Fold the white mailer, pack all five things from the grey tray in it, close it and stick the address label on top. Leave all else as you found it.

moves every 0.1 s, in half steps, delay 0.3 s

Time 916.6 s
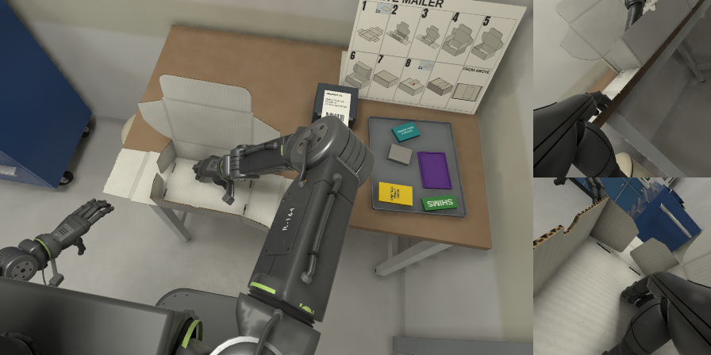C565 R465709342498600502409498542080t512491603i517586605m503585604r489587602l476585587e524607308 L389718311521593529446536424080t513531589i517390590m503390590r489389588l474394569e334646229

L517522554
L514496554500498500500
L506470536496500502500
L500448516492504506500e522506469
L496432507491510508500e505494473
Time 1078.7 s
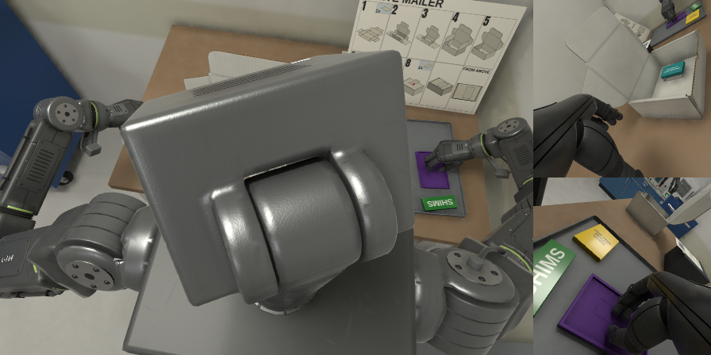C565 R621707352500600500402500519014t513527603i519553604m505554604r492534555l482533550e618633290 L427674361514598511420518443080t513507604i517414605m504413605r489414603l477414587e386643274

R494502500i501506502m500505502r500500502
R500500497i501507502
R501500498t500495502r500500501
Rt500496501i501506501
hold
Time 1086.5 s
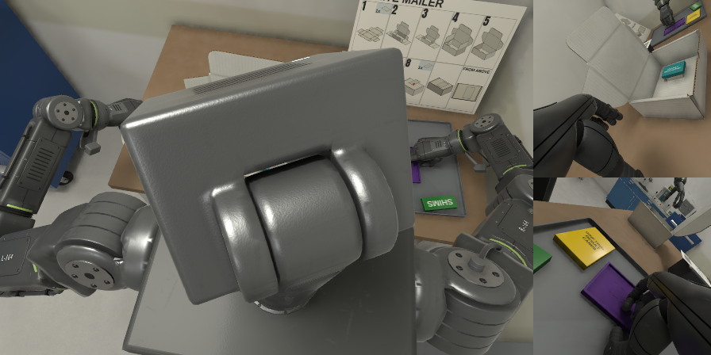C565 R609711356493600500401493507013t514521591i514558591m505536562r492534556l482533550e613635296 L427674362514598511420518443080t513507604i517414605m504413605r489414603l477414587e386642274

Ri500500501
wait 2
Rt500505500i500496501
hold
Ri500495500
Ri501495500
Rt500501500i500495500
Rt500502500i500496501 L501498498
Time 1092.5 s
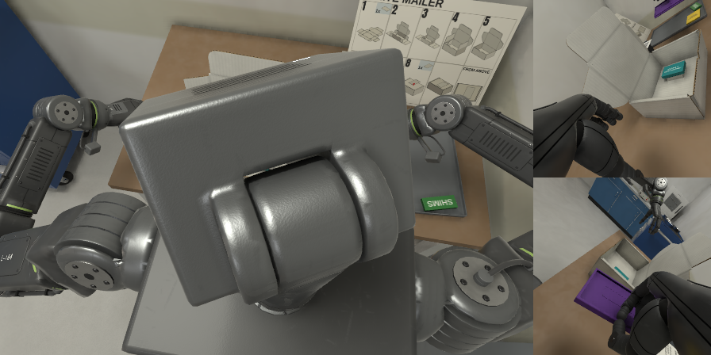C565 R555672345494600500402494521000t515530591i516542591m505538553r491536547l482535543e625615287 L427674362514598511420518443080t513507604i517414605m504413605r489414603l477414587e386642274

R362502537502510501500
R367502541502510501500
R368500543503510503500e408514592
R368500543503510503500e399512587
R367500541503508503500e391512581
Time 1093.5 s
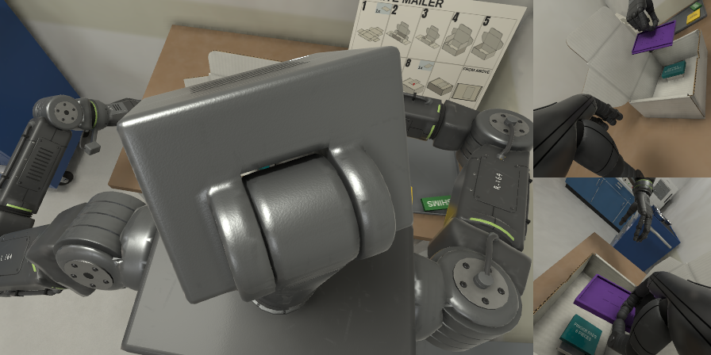C565 R499673358494600501405494532000t515530591i516541591m505538553r491536547l482535543e589621323 L426674362514598511420518443080t513507604i517414605m504413605r489414603l477414587e386642274

R472560502
hold
hold
hold
hold
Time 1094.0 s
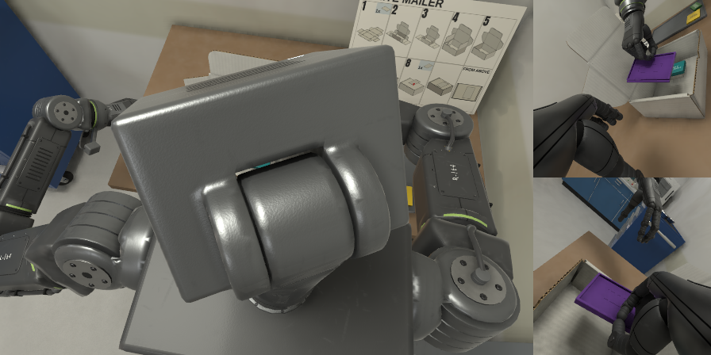C565 R483683362494600501406494532000t515530591i516542591m505538553r491536547l482535543e576627327 L426674362514598511420518443080t513507604i517414605m504413605r489414603l477414587e386642274

R498520493503484500500
R495540490503472500500
R495562490502472501500
R494574495502482501500
R495582496e469542490
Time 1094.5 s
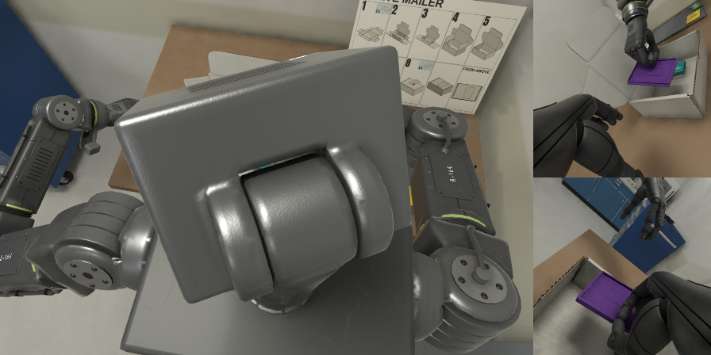C565 R483685362493600502404493529000t515529591i516541591m505538553r491536547l482535543e575629326 L426674362515598511420518443080t513507604i517414605m504413605r489414603l477414587e386642274

R495582496
R495564496
R494546498
R493528499t500506497
R494520498
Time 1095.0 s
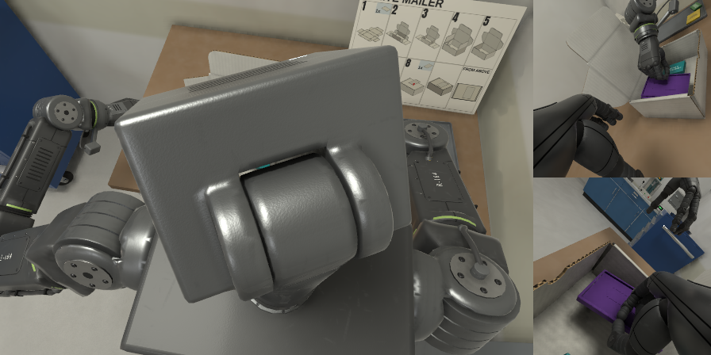C565 R482701361493600501402493518000t515529591i516541591m505538553r491536547l482535543e569637324 L426674362515598511420518443080t513507604i517414605m504413605r489414603l477414587e386642274

R497520497
R498522496
R500522497
R500520497
R500514497
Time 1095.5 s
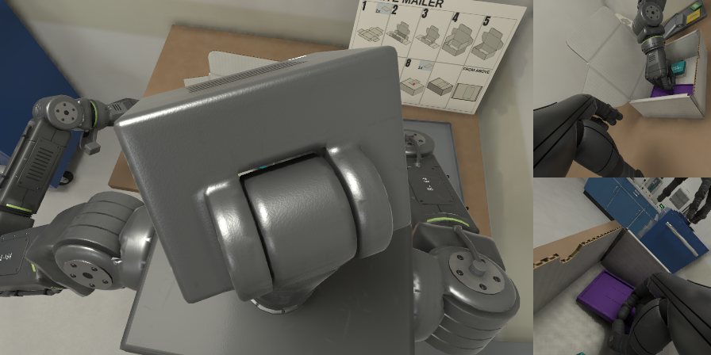C565 R480708361493600501402493518000t515529591i516541591m505538553r491536547l482535543e566641323 L426674362515598511420518443080t513507604i517414605m504413605r489414603l477414587e386642274

hold
hold
hold
R501498498
hold
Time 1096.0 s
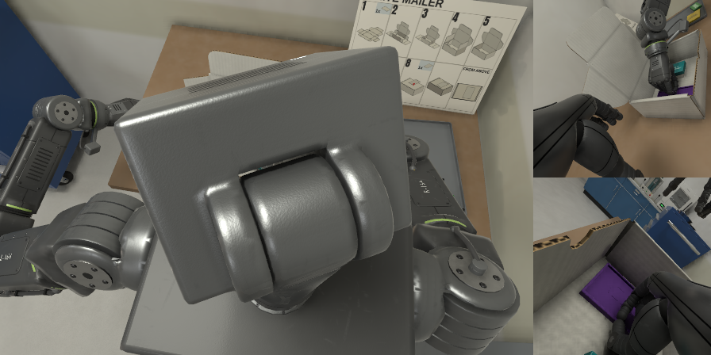C565 R480711361493600502402493519000t515529591i516541590m505538553r491536547l482535543e565642322 L426674362515598511420518443080t513507604i517414605m504413605r489414603l477414587e386642274

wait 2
Rt500504498i501496497
Rt500501500i500499500
Rt500499500i500501500
Rt500498500i500502500
Rt500497500i500503500
Rt500496500i499505501m500500501r500500501l500500501
Rt499494501i498510501m500499505l500499503
Rt500497500m500499506r500498505
Rt500500499i499506500m500499506r500499503l501498504
Rt500502499m500500504r500498504l500500503
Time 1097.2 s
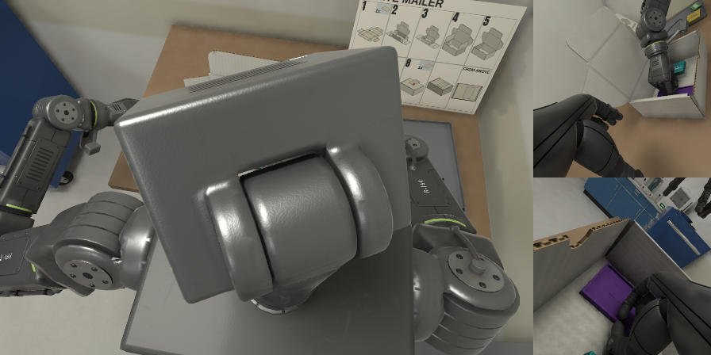C565 R480711361493600502402493518004t515525591i516546591m505537554r491536548l482535543e565642322 L426674362515598511420518443080t513507604i517414605m504413605r489414603l477414587e386642274

R501492498m500500503
R502476501r500499503l500500501
R503456503l500500501
R506438502
R510420498500500497500r500501501
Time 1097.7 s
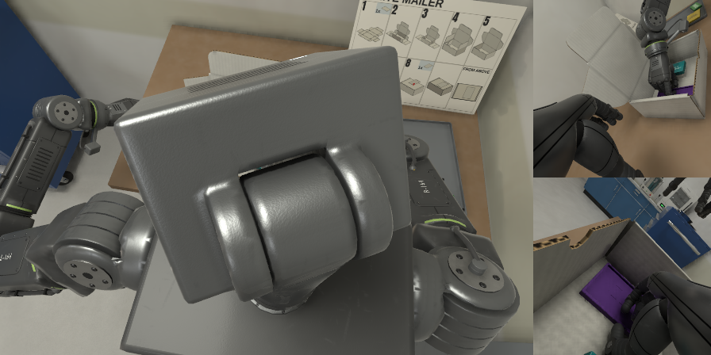C565 R480710361493600502402493518008t514525590i515554591m505536561r492533553l481534548e565641322 L426674362515598511420518443080t513507604i517414605m504413605r489414603l477414587e386642274

R518402492498502493500l501500501
R534392485496506489500e547428522
R561400478496512489500e566428512
R584422472497522492500l500499500
R605452467497532497500
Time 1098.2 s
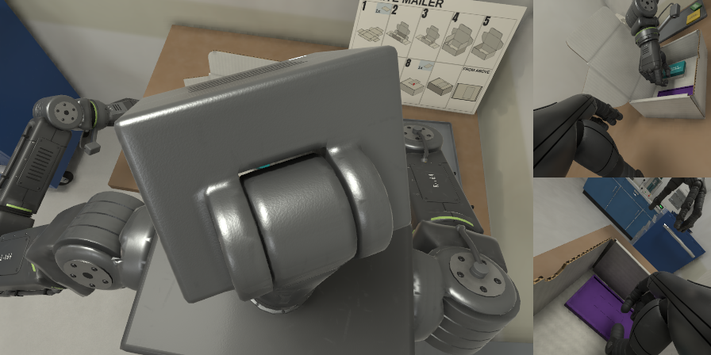C565 R482696361495600502402495519008t514525590i515554591m505536562r492534555l482534549e572632326 L426674362515598510420518443080t513507604i517414605m504413605r489414603l477414587e386642274

R616474463499544502500
R627484459499550504500
R633488459499554504500
R636492459499556504500
R636496459500558503500
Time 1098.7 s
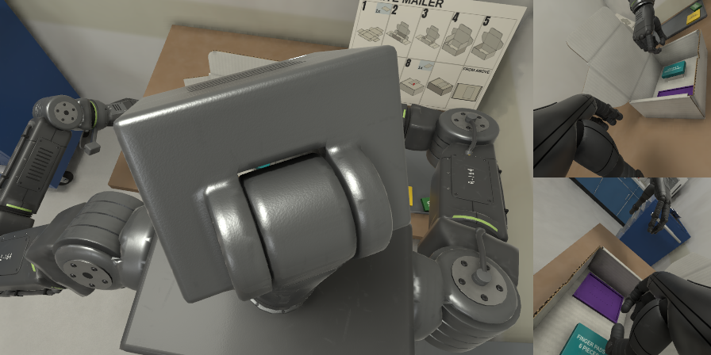C565 R500683356499600501408498539008t514525590i515554591m505536562r492534555l482533550e594625319 L427674362515598511420518443080t513507604i517414605m504413605r489414603l477414587e386642274

R637496457499558502500
R637498460500556500500e585490389
R635502463499556502500e573484391
R632508466498556499500e562482395
R632512466497556500500e553478395
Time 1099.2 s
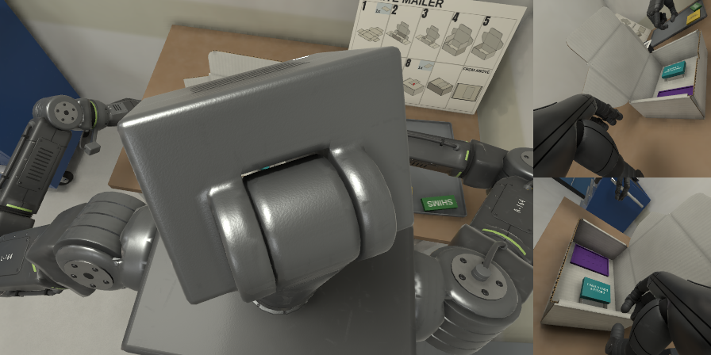C565 R528681348496600502430496572008t514525590i515554591m505536562r492534555l482533550e616626298 L426674362515598511420518443080t513507604i517414605m504413605r489414603l477414587e386642274

R629514466497556497500
R629516466497558497500
R627518466497560497500
R627524469497560497500
R627526469497560497500
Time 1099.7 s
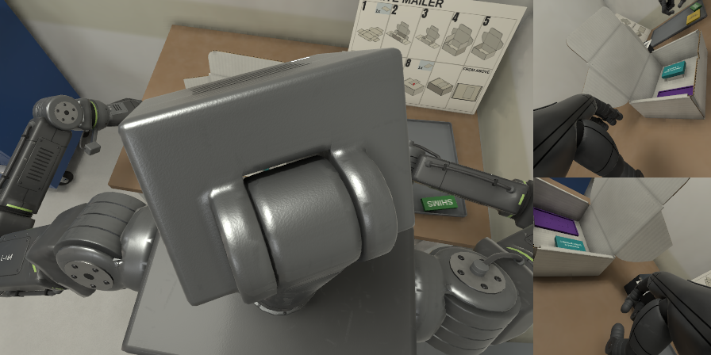C565 R555683342497600502464497593008t514525590i515554591m505536562r492534555l482533550e627622276 L427674362515598511420518443080t513507604i517414605m504413605r489414603l477414587e386642274

R629526466495562496500
R617520468495556496500
R579512478497538497500
hold
hold
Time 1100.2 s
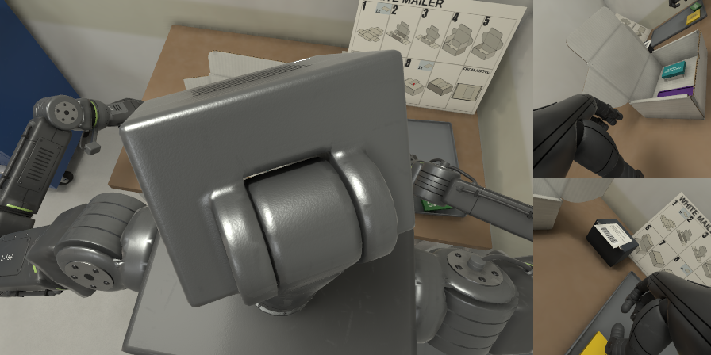C565 R581688336499600501507499600008t514525590i515554591m505536562r492534555l482533550e631616261 L427674362515598511420518443080t513507604i517414605m504413605r489414603l477414587e386642275

hold
hold
hold
Rt500499503i500502504m500500503
Rt500491510i498512511m499500514
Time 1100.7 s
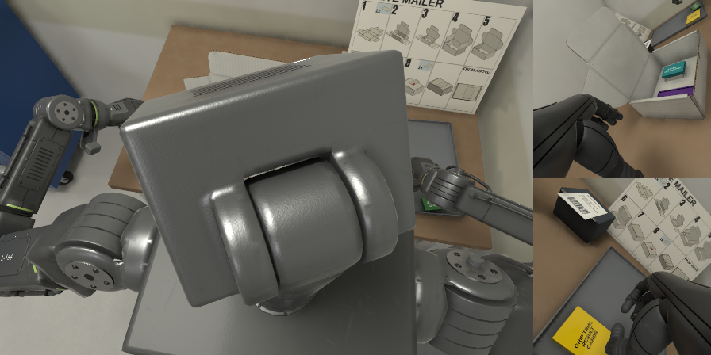C565 R589689334500600500519500598008t514525590i515554591m505536562r492534555l482533550e631615259 L427674362514598511420518443080t513507604i517414605m504413605r489414603l477414587e386642275

Rt501479514i502524513m498514532
Rt501472510i503529507m499541538
Rt499476503i505520501m501551526
Rt498486499i505509499m502535509
Rt498493498i503504499m501518500
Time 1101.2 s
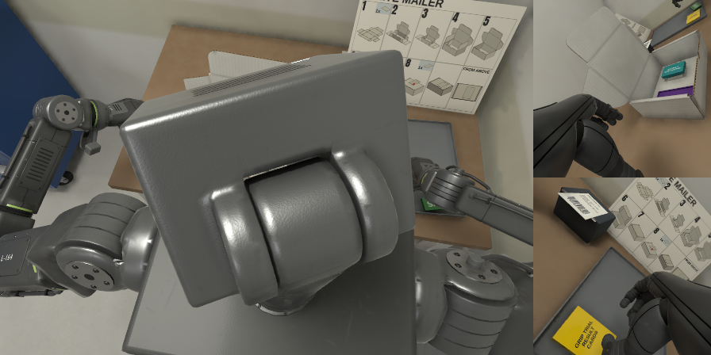C565 R589689334500600500519500598048t515505605i515579605m504551596r492534555l482533550e631615259 L427674362514598511420518443080t513507604i517414605m504413605r489414603l477414587e386642275

hold
hold
hold
hold
hold
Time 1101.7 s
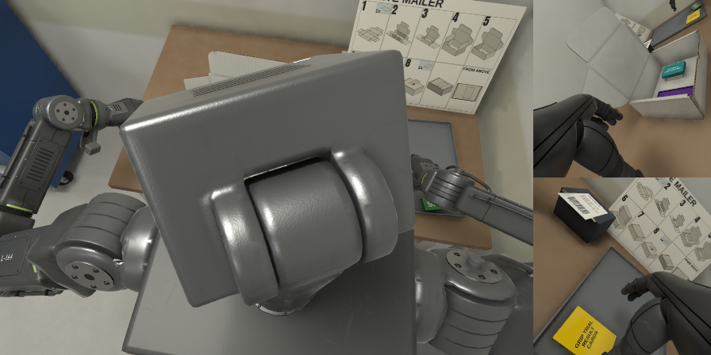C565 R589689334500600500519500598080t513490603i520589604m505590605r492534555l482533550e631615259 L427674362514598511420518443080t513507604i517414605m504413605r489414603l477414587e386642275

hold
R500536500500496500500t500510501i500491501m500494500
R500570500500492500500m500489500
R501592498500492500500t500508501i500492501m500495500
R503586497m500495500e490536523
R501558496
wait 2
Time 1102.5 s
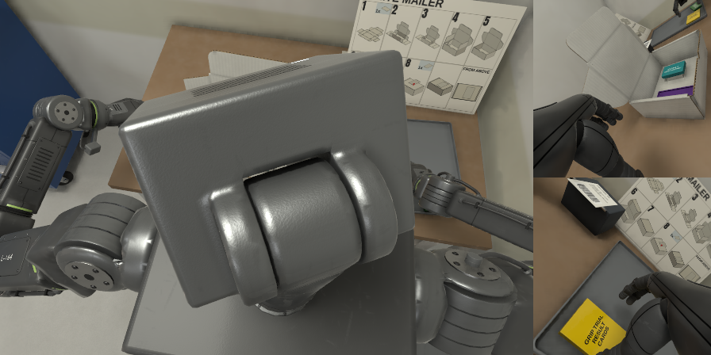C565 R589701334500600500515500599068t513499604i520579605m505581605r492534555l482533550e630620262 L427674362514598511420518443080t513507604i517414605m504413605r489414603l477414587e386642275

hold
hold
R501506498
R500512497
R500516497
R498514496500498500500
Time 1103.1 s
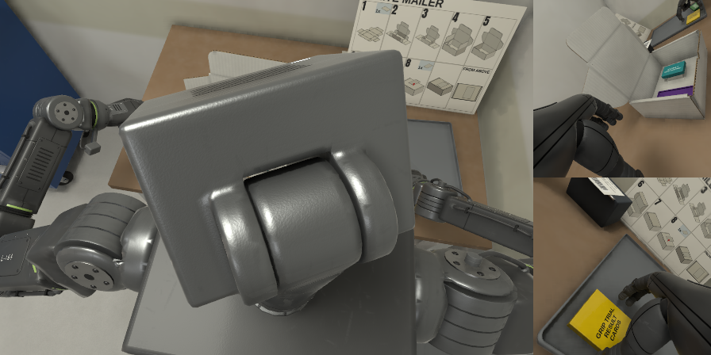C565 R589705334500600500515500599066t513500604i520579605m505579605r492534555l482533550e630622264 L427674362514598511420518443080t513507604i517414605m504413605r489414603l477414587e386642274

hold
hold
hold
hold
Rt500506500i500496500m500495500
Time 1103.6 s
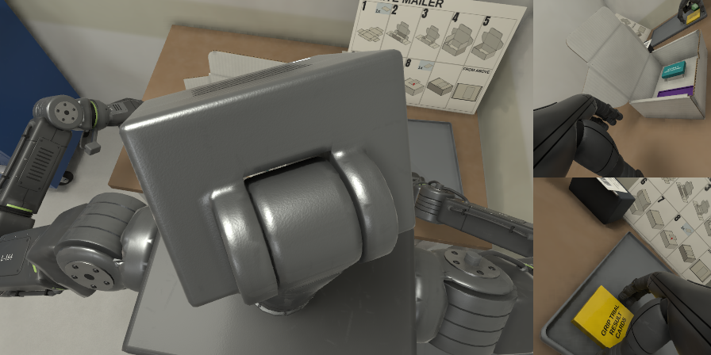C565 R589708334500600500514500599066t513500604i520579605m505579605r492534555l482533550e629623264 L427674362514598511420518443080t513507604i517414605m504413605r489414603l477414587e386642274

hold
Rt500506500i500496500m500495500
Rt500506500i500496500m500495500
Ri500496500m500495500
Rt499500500i500496500m501500500
Rt500506500i500499500m500498500
Rt500515499i500496500m500494499r500500498l500500499
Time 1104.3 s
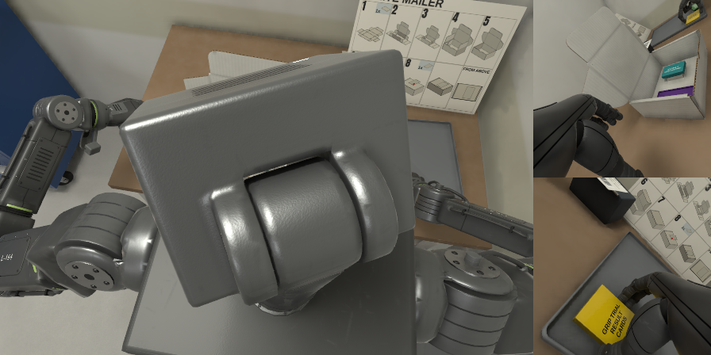C565 R589708334500600500514500599053t513507604i520573605m505572605r492534555l482533550e629623264 L427674362514598511420518443080t513507604i517414605m504413605r489414603l477414587e386642275

Rt501523497i499492499m500490498l501500498
Rt502522497i499490500m500489498r500500498
Rt502522497i499488500m500487498r500500498l501501498
Rr500500498l501500498
Rr500500498l500500498
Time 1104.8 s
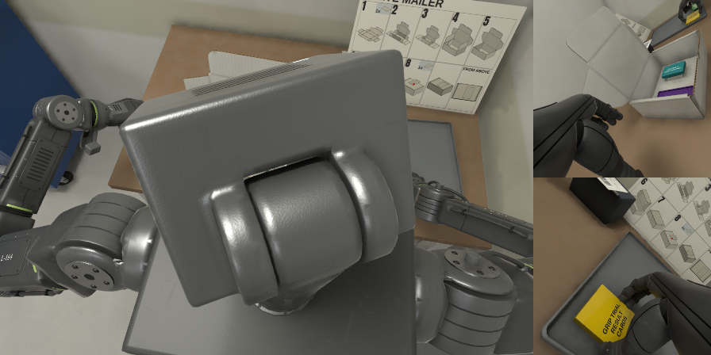C565 R589708334500600500514500599051t513509604i520573605m505572605r492534553l482533548e629623264 L427674362514598511420518443080t513507604i517414605m504413605r489414603l477414587e386642274

Rt501523496i500489499r500500498l500500498
hold
Rr500500498l500500498
hold
R500492497
R500484497r500501498l500501499
R500476497
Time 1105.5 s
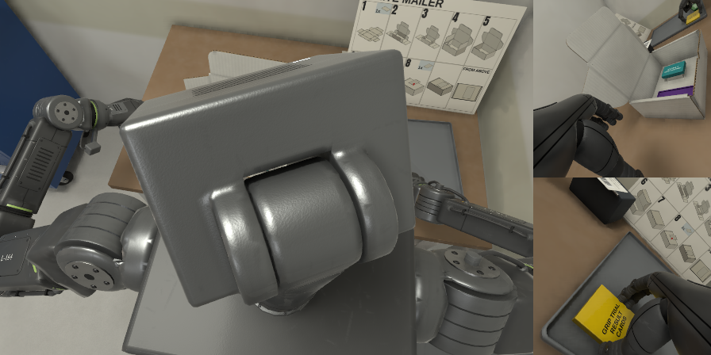C565 R589708334500600500514500599050t513508604i520572606m506571605r492534549l482533544e629623264 L427674362514598511420518443080t513507604i517414605m504413605r489414603l477414587e386642274

R501466498
R503438500
R499406502500498500500
R476394506500486500500t502523496m499488498r500501499l500501500
R450402512500472500500
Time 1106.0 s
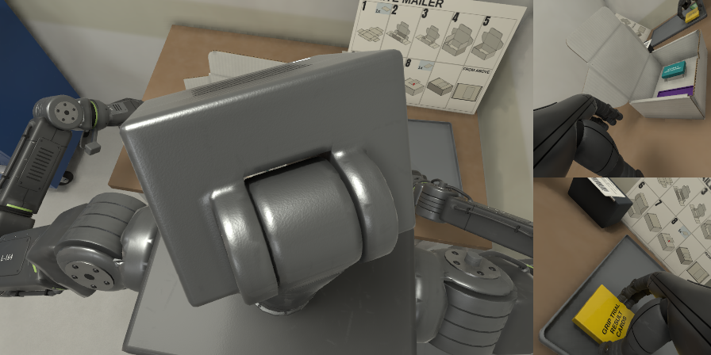C565 R589702334500600500514500599050t513508604i520572606m506571605r492535547l482534543e630620262 L427674362514598511420518443080t513507604i517414605m504413605r489414603l477414587e386642274

R415430519500452500500
R390456524500438500500
R376472528500430500500e487524573
R372478530500428500500e481526587
R369482533502428501500e473524598
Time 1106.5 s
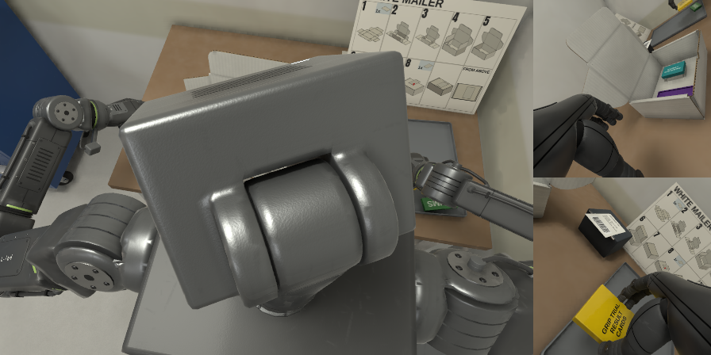C565 R577685337500600500492500600050t514508604i520572605m505571605r492536547l482535543e631616264 L427674362514598511420518443080t513507604i517414605m504413605r489414603l477414587e386642275

R366488533502428501500
R368494531500430503500
R372496530500432500500
R375498529500434500500
R373498534502434501500
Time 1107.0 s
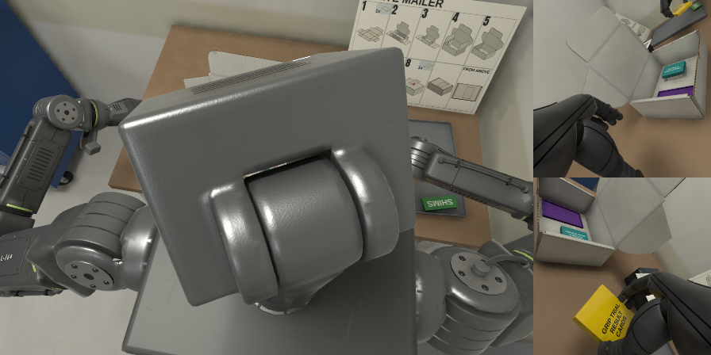C565 R550682343501600500443500582050t514508604i520572605m505571605r492536547l482535543e625622284 L427674362514598511420518443080t513507604i517414605m504413605r489414603l477414587e386642274

R375500541500432503500
R379502546500430503500e407492615
R379502549502434501500e397494607
R382504546502444501500e392498595
R385516538502464501500e394512575
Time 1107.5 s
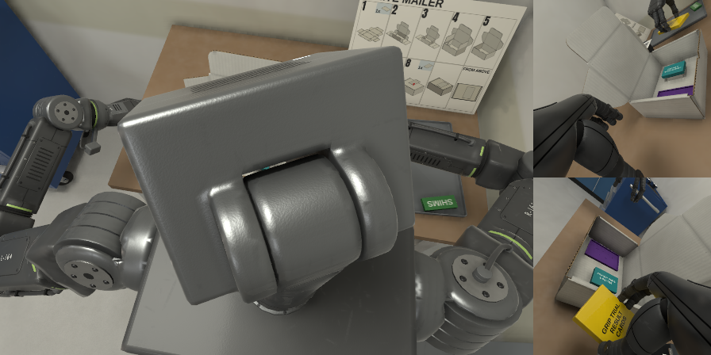C565 R524682351500600499411501546050t514508604i520572605m505571605r492536547l482535543e610623307 L427674362514598511420518443080t513507604i517414605m504413605r489414603l477414587e386642274

R396536529
R423570519502494501500
R455596509
R482594503
R497572500
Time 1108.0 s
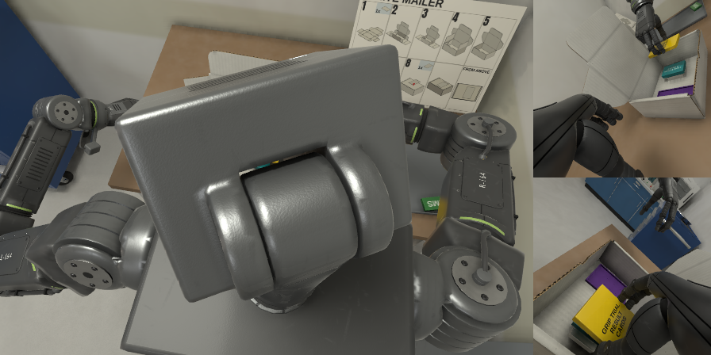C565 R501687359500600499402500521050t514508604i520572605m505571605r492536547l482535543e588626322 L426674362514598511420518443080t513507604i517414605m504413605r489414603l477414587e386642274

R503540500
R503518497
hold
hold
hold
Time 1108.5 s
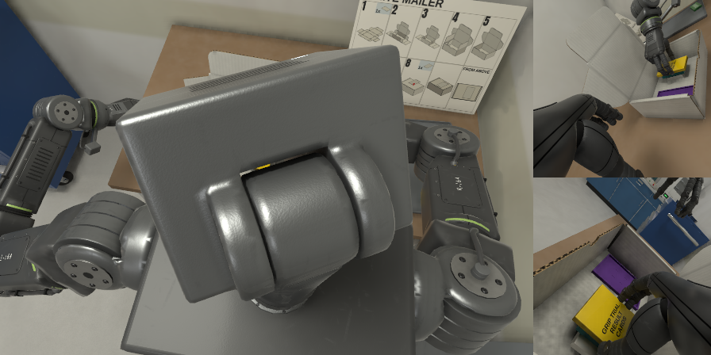C565 R499701359500600500402500521050t514508604i520572605m505571605r492536547l482535543e583634321 L426674362514598511420518443080t513507604i517414605m504413605r489414603l477414587e386642274

hold
hold
R503498497t500523496i499489499r499501500
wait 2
R503498497t500512499i499494500m500494499
Rt501500500i501500500m500499500r501500500
Rt501499500i500501500m500501500
Rt501499500i500502500m500502500
Rt500499500i500502500m500502500
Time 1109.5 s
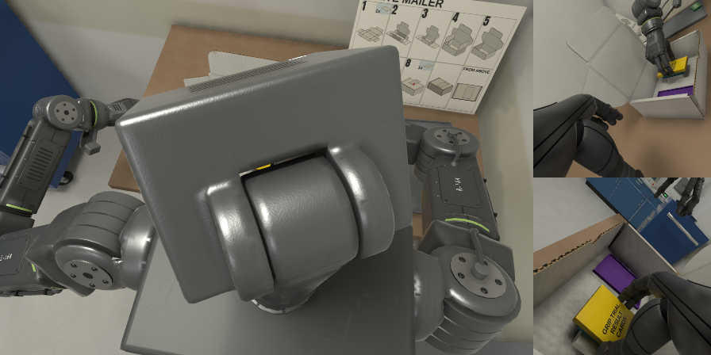C565 R499701359500600500402500522051t513508604i520572605m505572605r491536547l482535543e583634321 L426674362515598511420518443080t513507604i517414605m504413605r489414603l477414587e386642274

Rt500498500i500503500m500503500
Rt499493500i500506500m500506500r500498502l500499502
Rt499494500i500504500m500504500r499499503
Ri500501500r500497504l500498505
Rt500499500r500499505l500500503
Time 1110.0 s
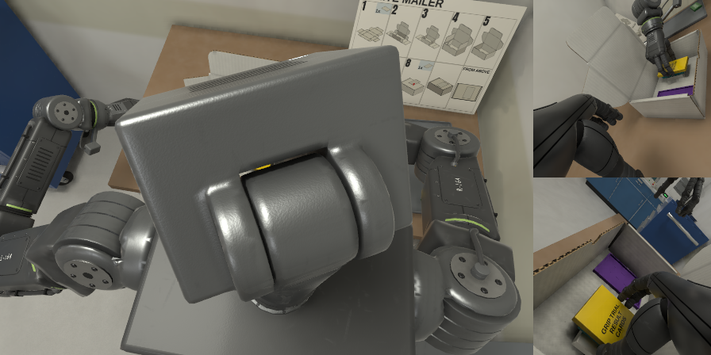C565 R499701359500600500402500522058t514505604i520576605m505575605r492536547l482535543e583634321 L426674362515598511420518443080t513507604i517414605m504413605r489414603l477414587e386642274

R503480497l500500503
R503446497r500501503
R514416493500502500500r500500502l501499502e530452508
R531398485500504500500e550440500
R562410474500516500500
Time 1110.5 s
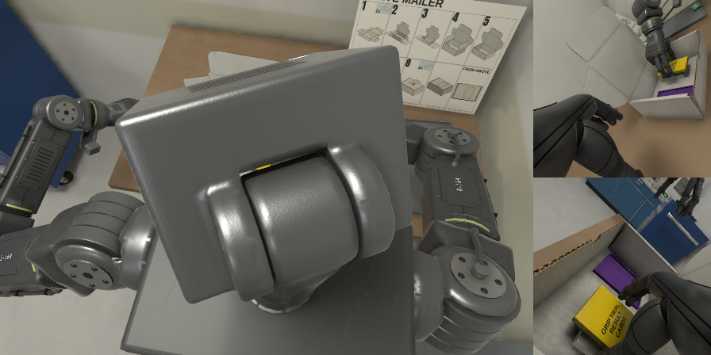C565 R499700359500600500402500522066t513499604i520578605m505578605r492534553l481534548e584633321 L426674362515598511420518443080t513507604i517414605m504413605r489414603l477414587e386642274

R592438460500536500500
R617468450500556500500
R628486446499568502500
R635494447497570500500
R637498451497566500500
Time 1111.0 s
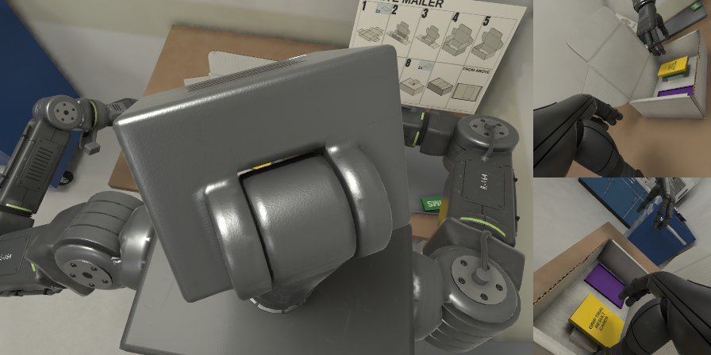C565 R509683355500600501406500533066t513499604i520578605m505578605r492534555l482533550e600624316 L426674362515598510420518443080t513507604i517414605m504413605r489414603l477414587e386642274

R640500454498560499500
R641498458498552499500
R640498460500548500500
R640498460500544500500
R640502460498542499500
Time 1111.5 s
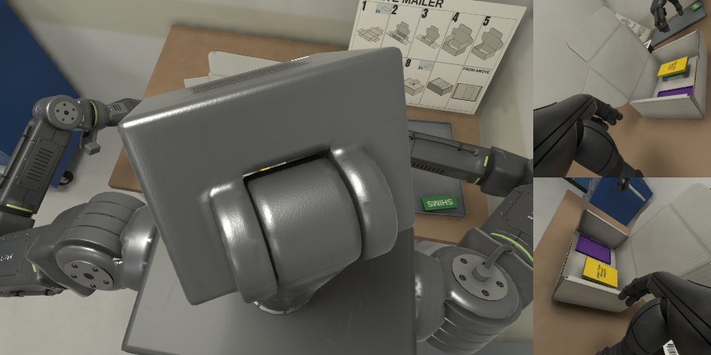C565 R537682346500600500431500572066t513499604i520578605m505578605r492534555l482533550e620623292 L426674362515598511420518443080t513507604i517414605m504413605r489414603l477414587e386642274

R640506462498540499500
R639508464500538497500
R639508464500536497500
R638510465498534499500
R636512467500532500500
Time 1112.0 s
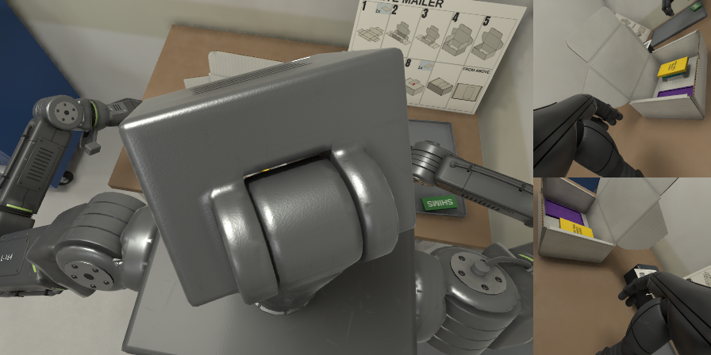C565 R566682338499600500456500590066t513499604i520578605m505578605r492534555l482533550e630615267 L427674362515598511420518443080t513507604i517414605m504413605r489414603l477414587e386642274

R634516470500530500500
R635520471501528498500
R636524467498524499500
R639524461498520499500
R615518464501516498500
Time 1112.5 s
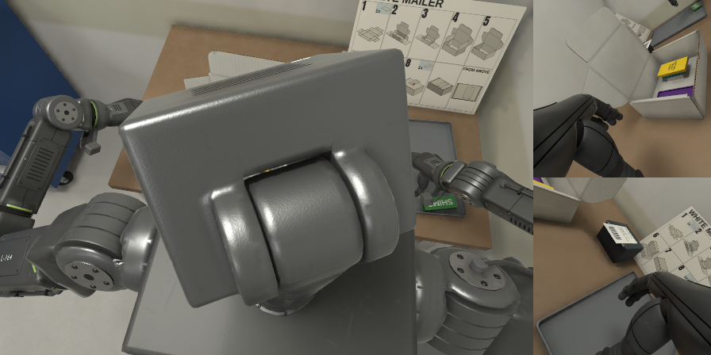C565 R594685332500600500478500598066t513499604i520578605m505578605r492534555l482533550e632606250 L427674362515598511420518443080t513507604i517414605m504413605r489414603l477414587e386642275

R573510476501510498500
hold
R510500495
hold
hold
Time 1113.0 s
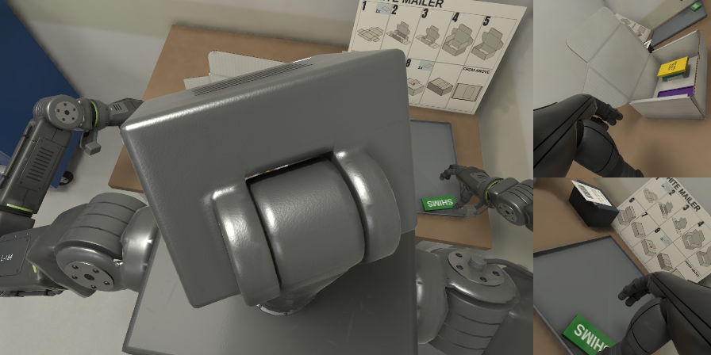C565 R617689326500600500490500600066t513499604i520578605m505578605r492534555l482533550e631602244 L427674362514598511420518443080t513507604i517414605m504413605r489414603l477414587e386642275

R519530506t500503500i500498500m500497500
R538560511t500509500i500492500m500495500
R536584510t499505500i500495500m500495500
R523582507500500500500t499505500i500496500m500495500
R507558501t500504500i500496500m500495500
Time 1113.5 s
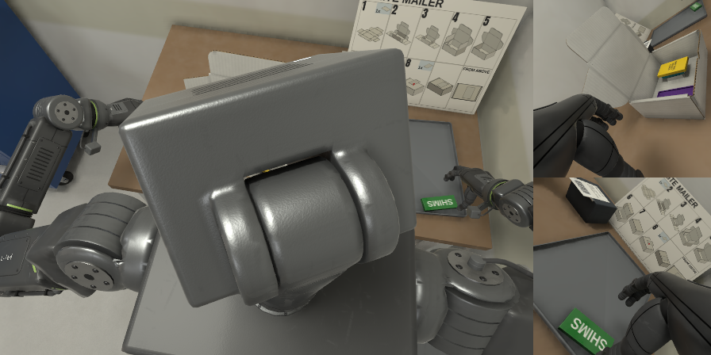C565 R619691327500600500491500600063t513501604i520577605m505577605r492534555l482533550e632604246 L427674362514598511420518443080t513507604i517414605m504413605r489414603l477414587e386642275

Rt500505500i500498500m500498500
Rt501518498i499491499m500492498r500500499l500500499
Rt500502500i500499500m500498500r500500501l500500501
Rt500497500l500500501
Rm500503501
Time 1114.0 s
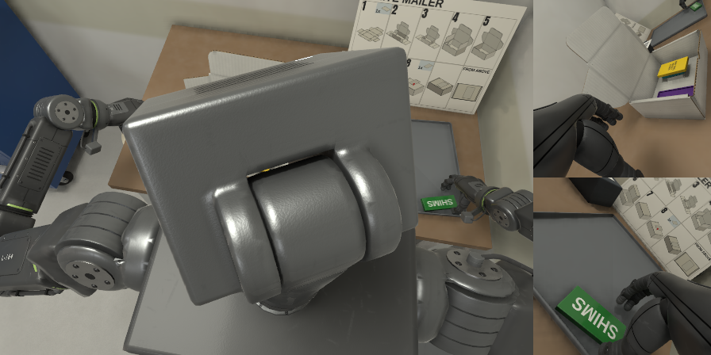C565 R623704328500600500491500600047t513510605i520570605m505570605r492534555l482533550e632609252 L427674362514598511420518443080t513507604i517414605m504413605r489414603l477414587e386642274

Rt500496500
hold
R498498499
hold
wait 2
R500508500
